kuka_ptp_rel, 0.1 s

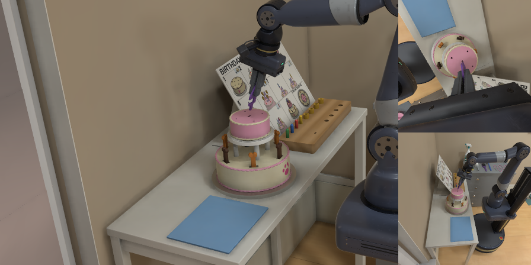R joints -1 1 94 0 67 -86, 435 8 1111, 30 1 -95, 95 -5 30, 4. Torso joints 465. Base. Camera -323 1450 1740, 50 -76 -41, -85 -51 -11

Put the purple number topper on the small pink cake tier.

PTP_REL {A1 -0.18, A2 0.12, A3 0.39, A4 -0.06, A5 -0.51, A6 0.20}
GRIP(0.0)
